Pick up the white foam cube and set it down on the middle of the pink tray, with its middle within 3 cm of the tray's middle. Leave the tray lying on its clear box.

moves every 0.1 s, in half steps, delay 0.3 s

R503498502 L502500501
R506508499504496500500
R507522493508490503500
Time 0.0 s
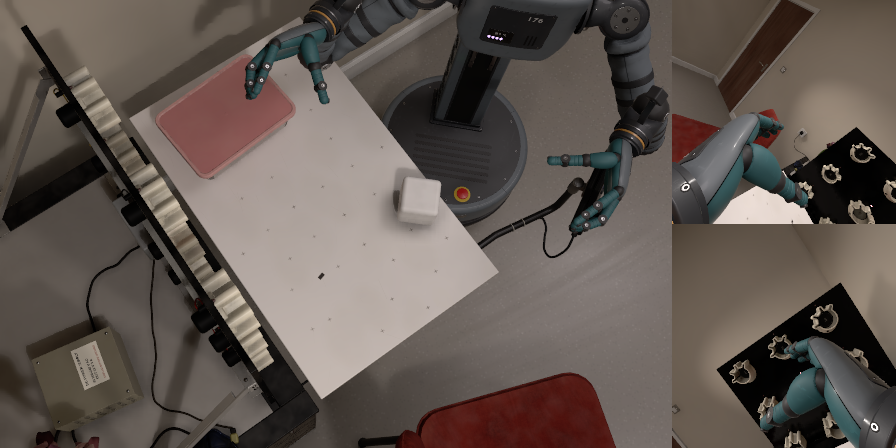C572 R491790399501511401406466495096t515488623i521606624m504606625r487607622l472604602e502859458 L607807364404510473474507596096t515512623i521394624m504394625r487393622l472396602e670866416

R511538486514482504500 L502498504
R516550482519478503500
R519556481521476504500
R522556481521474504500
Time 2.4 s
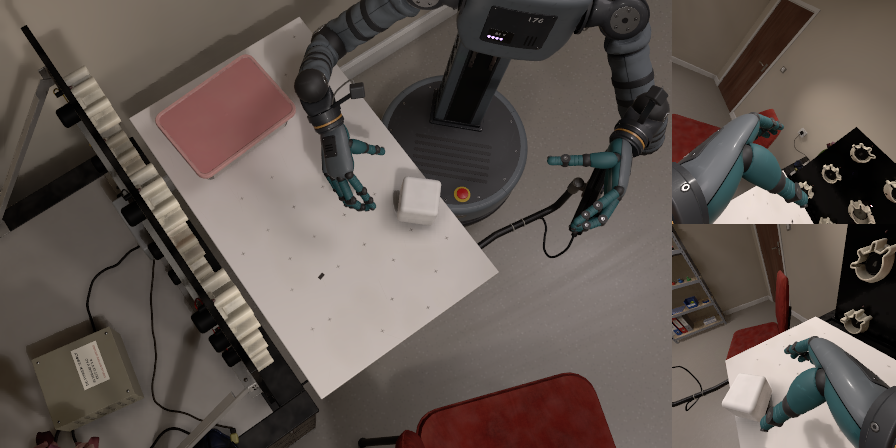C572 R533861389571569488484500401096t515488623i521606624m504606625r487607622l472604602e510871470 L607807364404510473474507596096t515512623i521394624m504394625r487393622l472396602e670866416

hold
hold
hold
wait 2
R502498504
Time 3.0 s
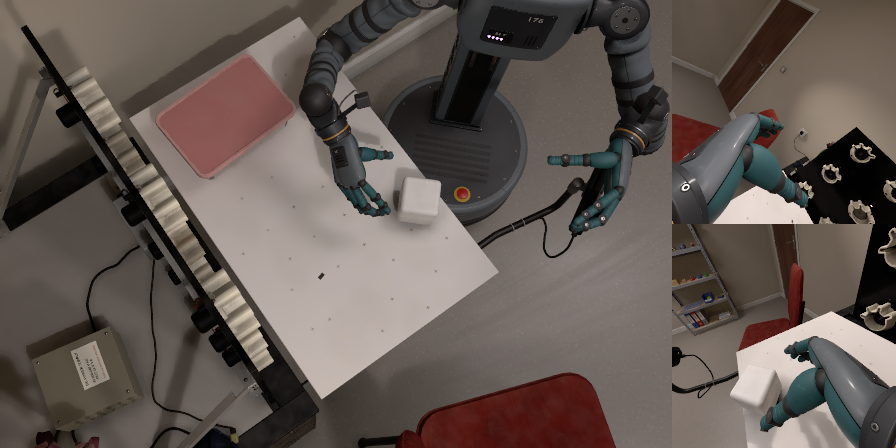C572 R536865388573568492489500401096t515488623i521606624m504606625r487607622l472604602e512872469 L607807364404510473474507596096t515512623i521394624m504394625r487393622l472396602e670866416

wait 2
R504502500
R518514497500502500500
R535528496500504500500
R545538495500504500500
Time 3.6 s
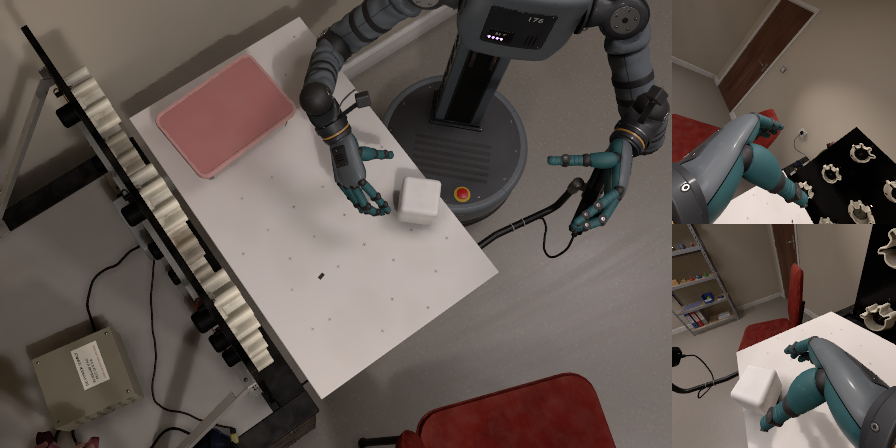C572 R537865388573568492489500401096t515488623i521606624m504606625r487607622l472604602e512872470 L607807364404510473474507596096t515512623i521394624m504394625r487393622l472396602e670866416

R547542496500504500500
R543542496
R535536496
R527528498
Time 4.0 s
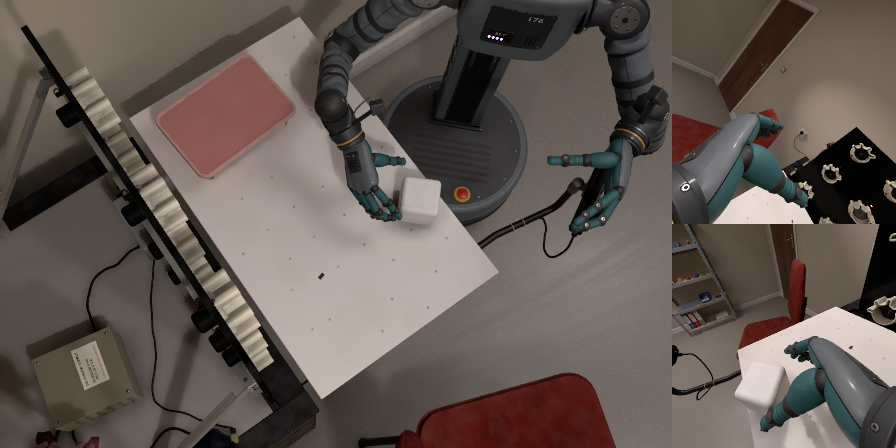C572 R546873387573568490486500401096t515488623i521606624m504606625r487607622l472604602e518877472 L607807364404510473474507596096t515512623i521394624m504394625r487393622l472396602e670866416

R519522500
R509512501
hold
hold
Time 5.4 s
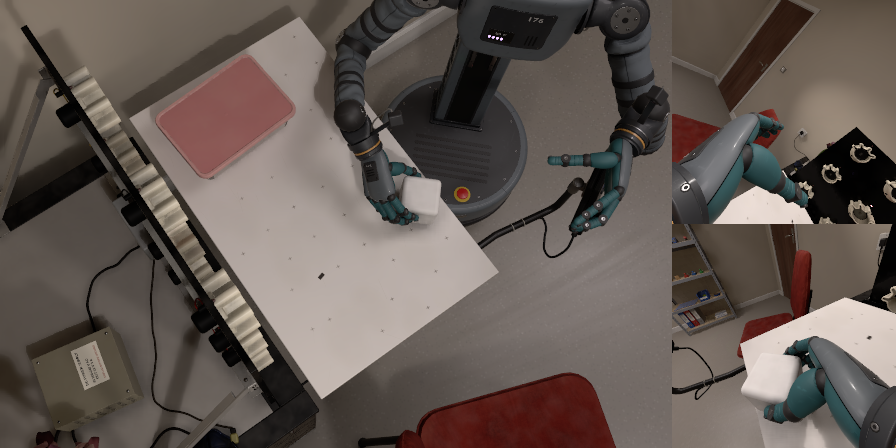C572 R552880386572568490486500401077t515500624i521592626m504593625r487592622l472594607e522880474 L607807364404510473474507596096t515512623i521394624m504394625r487393622l472396602e670866416

Rt500519499i500488500m500494500r500496500l500499501
R501494503
R499482502
R492464505r501496500e492494483
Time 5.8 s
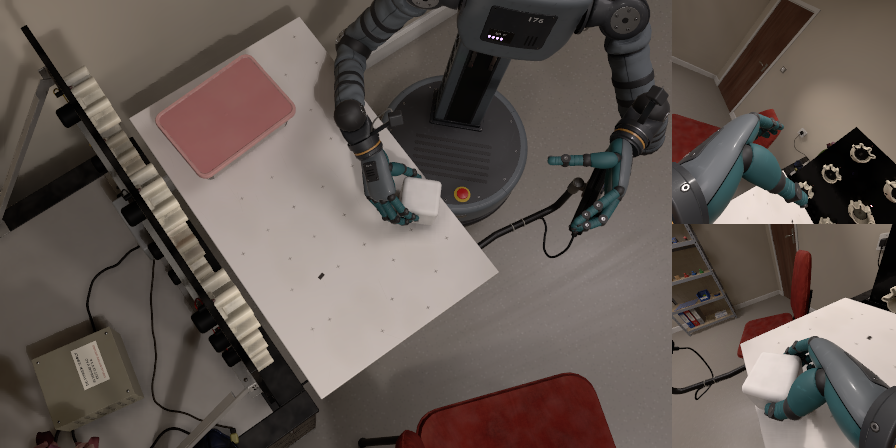C572 R552880386573568489486500401073t515504625i521592626m504592625r487592622l473591609e522880474 L607807364404510473474507596096t515512623i521394624m504394625r487393622l472396602e670866416

R481448512
R467442519
R454448525
R460464522
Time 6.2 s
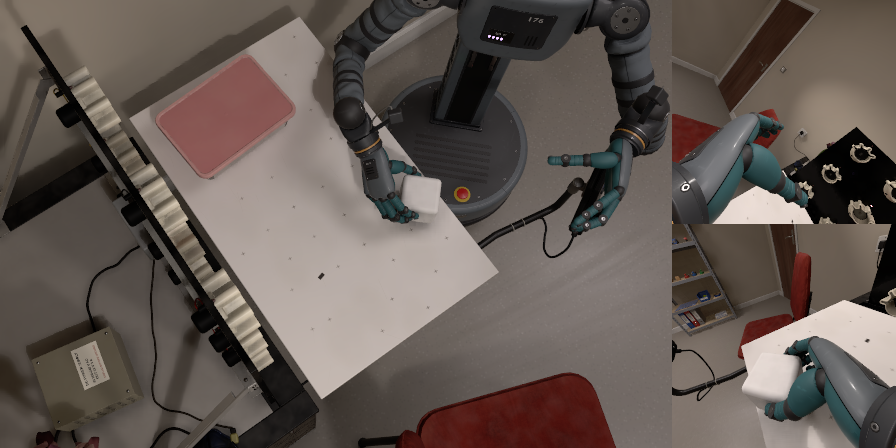C572 R551874387573568489486500401073t515504625i521591626m504592625r488591621l473588609e520878472 L607807364404510473474507596096t515512623i521394624m504394625r487393622l472396602e670866416

R481484512
hold
hold
hold
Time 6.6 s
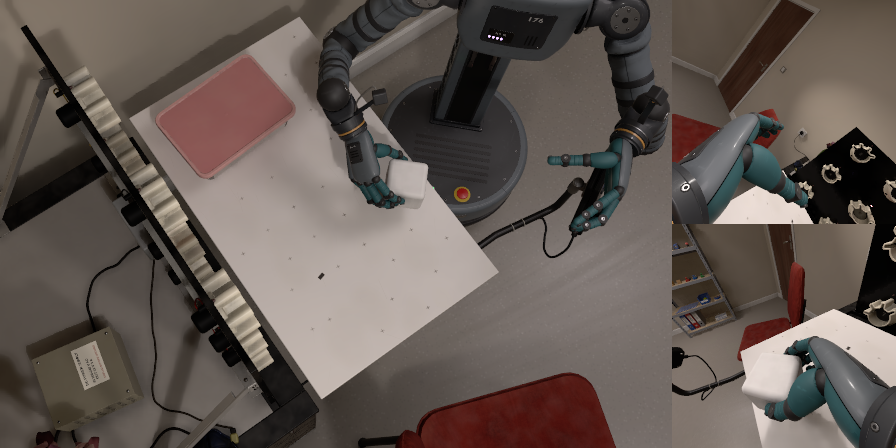C572 R542865391572568489485500401073t515504625i521591626m504592625r488591621l473588609e515875472 L607807364404510473474507596096t515512623i521394624m504394625r487393622l472396602e670866416

hold
R480484513500506500500
R456470525500514500500
R437462536500520500500
R426460543500526500500
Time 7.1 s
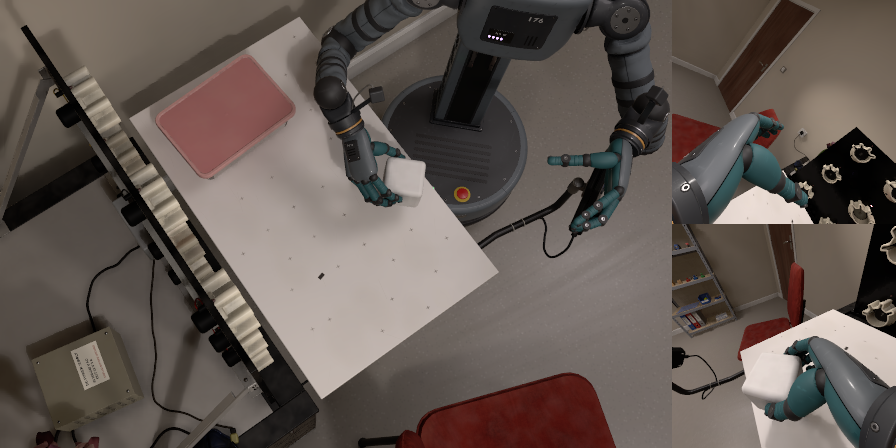C572 R542864391573568489485500401073t515504625i521591626m504592625r488591621l473588610e514874473 L607807364404510473474507596096t515512623i521394624m504394625r487393622l472396602e670866416

R422462545500530500500e492492528
R419466546500534500500e497496524 L502500501
R422474545500534500500
R422480545500534500500
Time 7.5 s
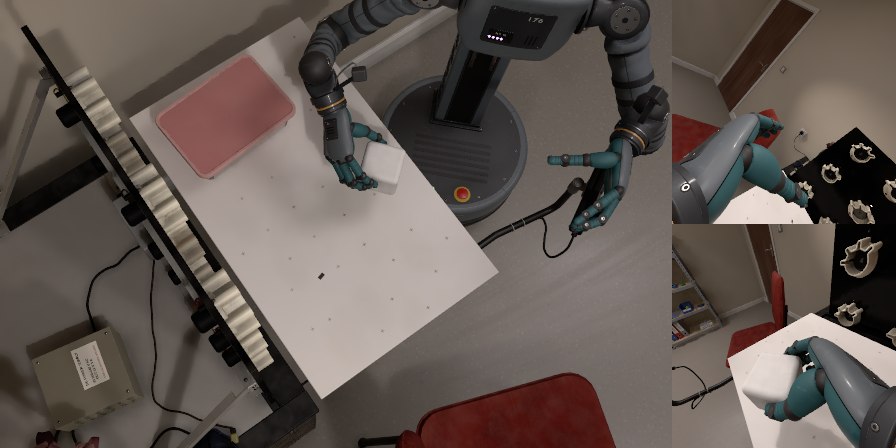C572 R526856398569568476468500405073t515504625i521591626m504592625r488591621l473588610e511872479 L607807364404510473474507596096t515512623i521394624m504394625r487393622l472396602e670866416

R423486544502534501500
R426492543502536501500
R426496543500536500500
R423500544500534500500
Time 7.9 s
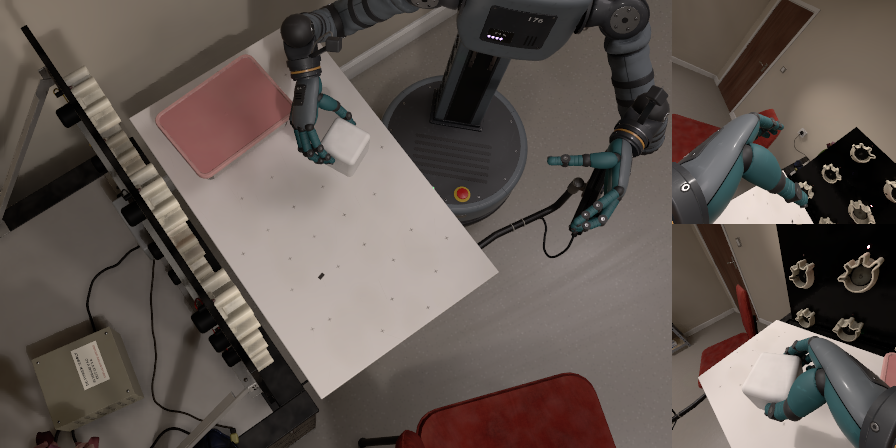C572 R508851407561568459444500417073t515504625i521591626m504592625r488591621l473588610e511871485 L607807364404510473474507596096t515512623i521394624m504394625r487393622l472396602e670866416

R423502544500534500500
R423500544500536500500
R420500544500536500500
R420500544502532501500
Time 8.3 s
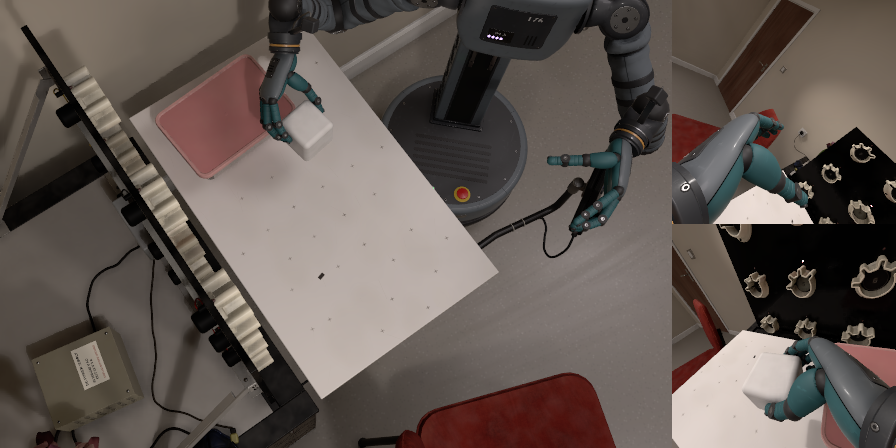C572 R490850416547568444424500435073t515504625i521591626m504592625r488591621l473588610e513872489 L607807364404510473474507596096t515512623i521394624m504394625r487393622l472396602e670866416

R426500543502528501500
R431502539500526500500
R438506534500522500500
R446510530502518501500
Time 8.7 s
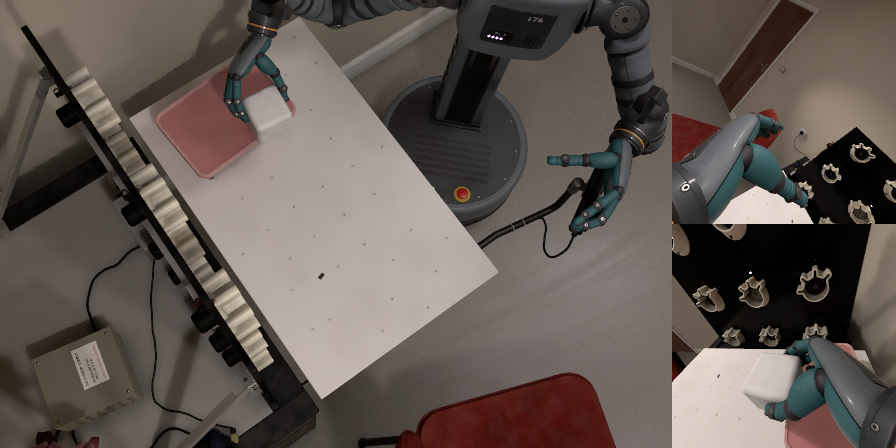C572 R471851425532568434410500457073t515504625i521591626m504592625r488591621l473588610e512870491 L607807364404510473474507596096t515512623i521394624m504394625r487393622l472396602e670866416

R459522524501512503500
R472532518499506502500
R484534511
R494530506
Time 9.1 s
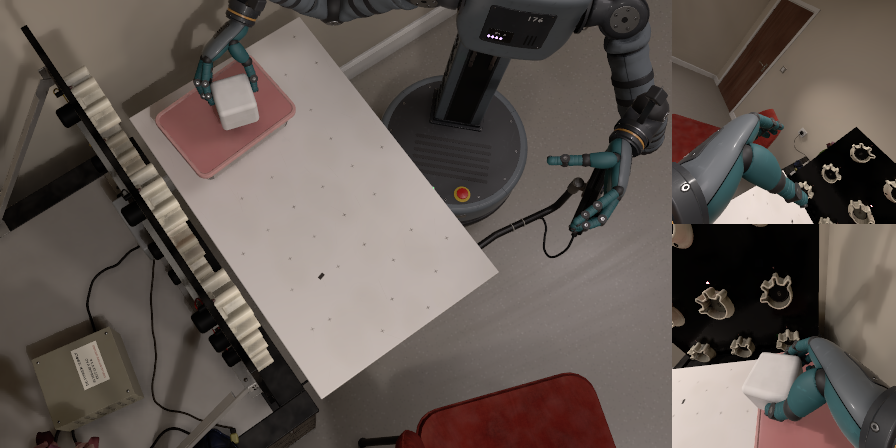C572 R457853432521568430404500471073t515504625i521591626m504592625r488591621l473588610e512870492 L607807364404510473474507596096t515512623i521394624m504394625r487393622l472396602e670866416

R499526502
R502518501t501519499r499496500
R502508501
hold
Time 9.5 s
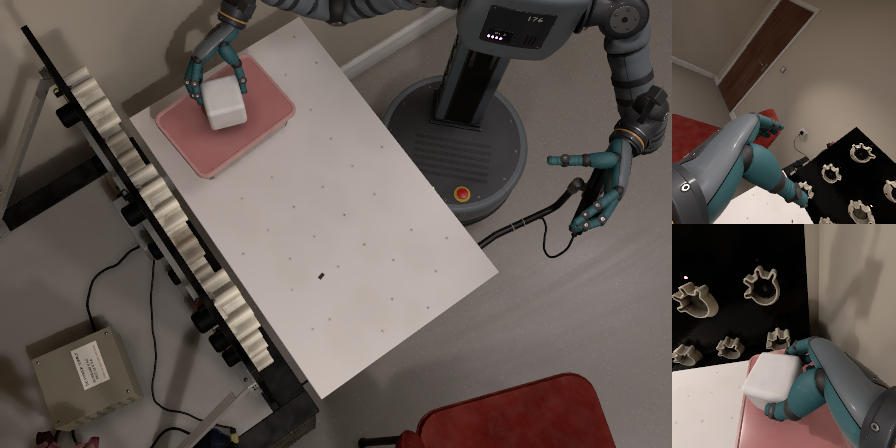C572 R454860434520568430404500472073t515504625i521591626m504592625r488591621l473588610e515872492 L607807364404510473474507596096t515512623i521394624m504394625r487393622l472396602e670866416

hold
Rt500510501i500495501m500498500r500498500l500501500
Rt499500500i500500501m500500501r501500500l500501500
Rt500499500i500501500m500501500r500501500
R504500500t500499500i500501500m500502500r500502500l500501500
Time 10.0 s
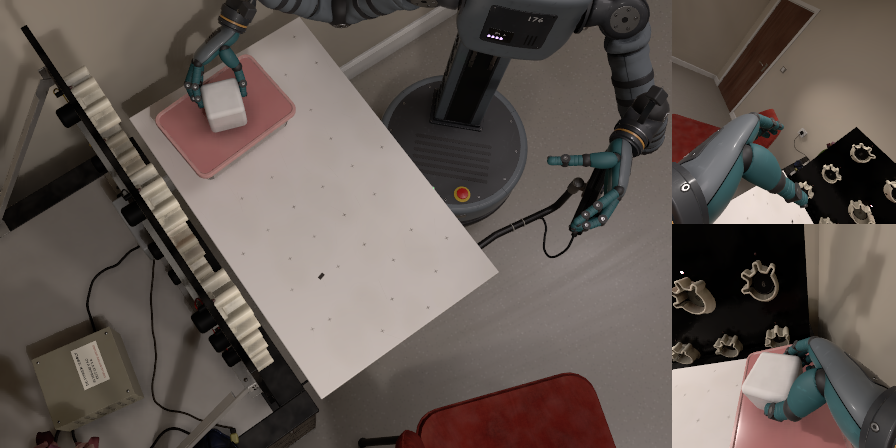C572 R453862434520568430404500473075t516502624i521592626m504592626r487592621l473589609e515873492 L607807364404510473474507596096t515512623i521394624m504394625r487393622l472396602e670866416

Rt500499500i500502499m500502499r499502500l500502499
Rt500498500i500503500m500503500r500503500l500503499
Rt500491500i500508500m500508500r500508500l499510496
Rt500487499i500509500m500512500r501510500l499512495
Ri500507499l499511495
Rt499496499i500504499r500506500
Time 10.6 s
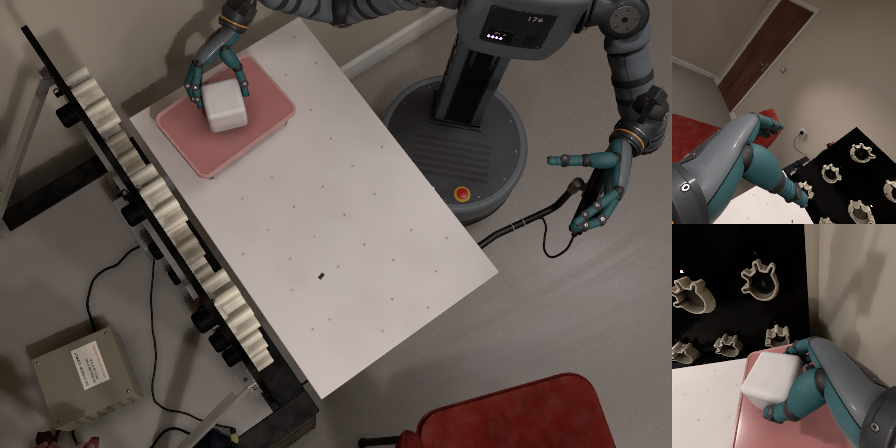C572 R454862434520568430404500473081t516499624i521595626m504595626r487595621l473591608e516873492 L607807364404510473474507596096t515512623i521394624m504394625r487393622l472396602e670866416

Rl500503498
hold
hold
hold
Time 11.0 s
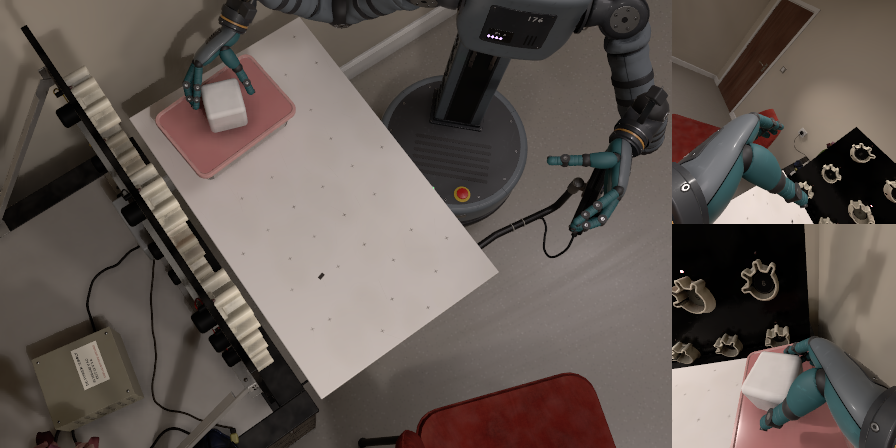C572 R454862434520568430404500473096t515488623i521604625m504606625r487605621l472603603e516873492 L607807364404510473474507596096t515512623i521394624m504394625r487393622l472396602e670866416

R500490504
R498474511
R498456518
R498440522
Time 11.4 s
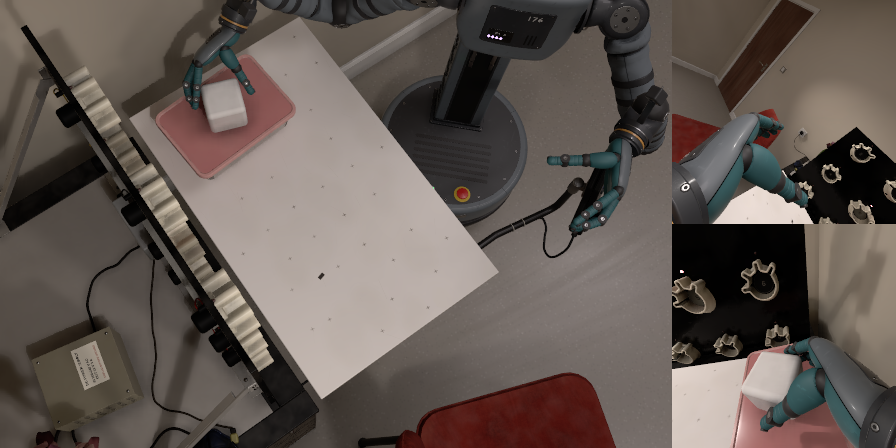C572 R454861434520568430404500473096t515488623i521605625m504606625r487607621l473601604e515873492 L607807364404510473474507596096t515512623i521394624m504394625r487393622l472396602e670866416

R496430526
R495424527
R494430525
R497442519
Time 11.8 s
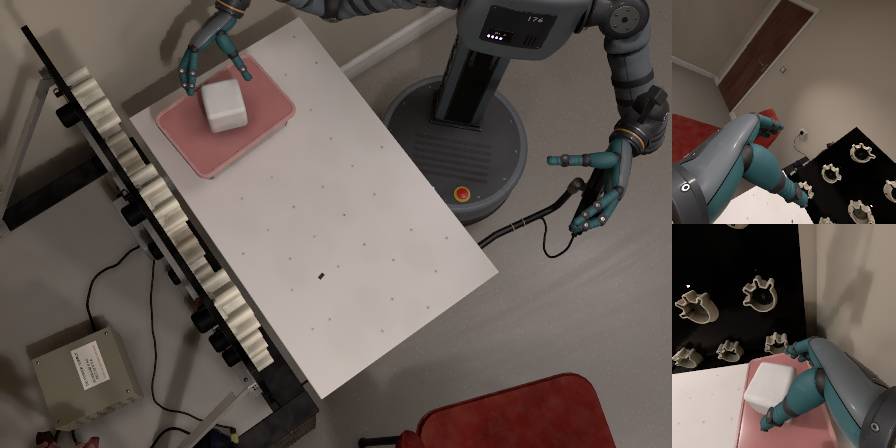C572 R452849438520568429404500473096t515488623i521605625m504606625r487607621l473601604e509867494 L607807364404510473474507596096t515512623i521394624m504394625r487393622l472396602e670866416

R499462513
R501484506
hold
hold
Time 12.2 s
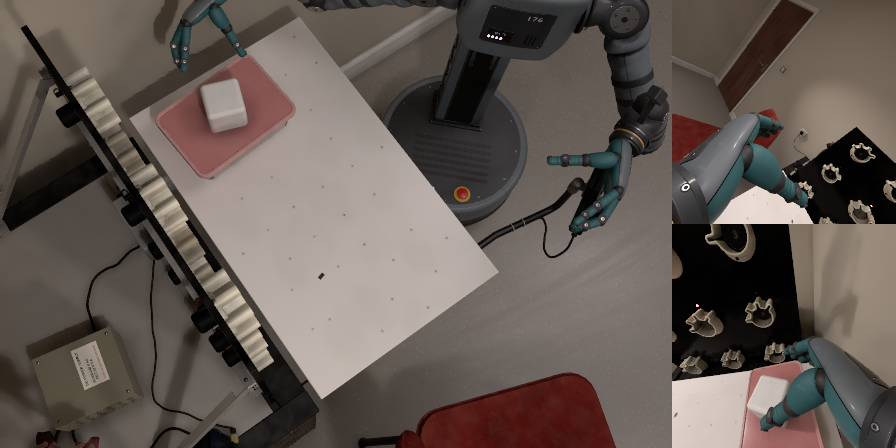C572 R451837442520568430404500473096t515488623i521605625m504606625r487607621l473601604e502859494 L607807364404510473474507596096t515512623i521394624m504394625r487393622l472396602e670866416

hold
R503498502
hold
hold
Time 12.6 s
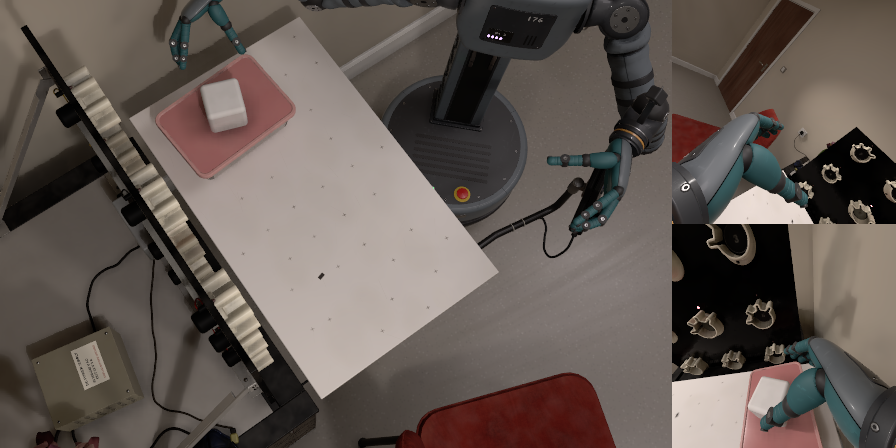C572 R451837442520568430404500473096t515488623i521605625m504606625r487607621l473601604e502859494 L607807364404510473474507596096t515512623i521394624m504394625r487393622l472396602e670866416

hold
hold
hold
hold
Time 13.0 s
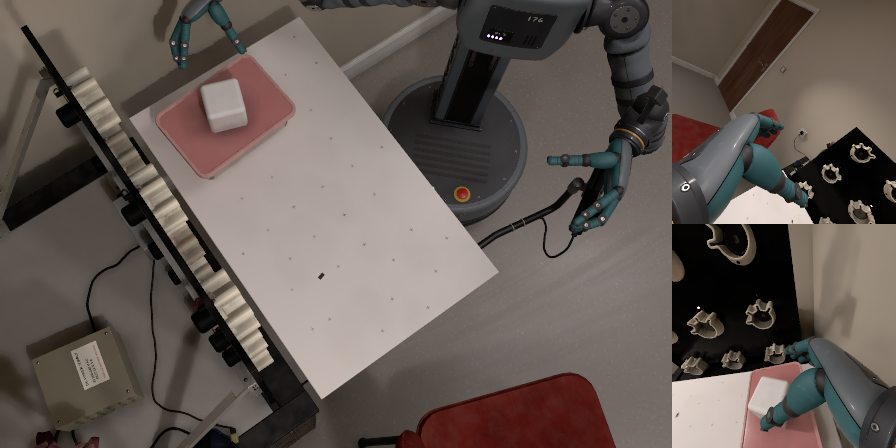C572 R451837442520568430404500473096t515488623i521605625m504606625r487607621l473601604e502859494 L607807364404510473474507596096t515512623i521394624m504394625r487393622l472396602e670866416

done
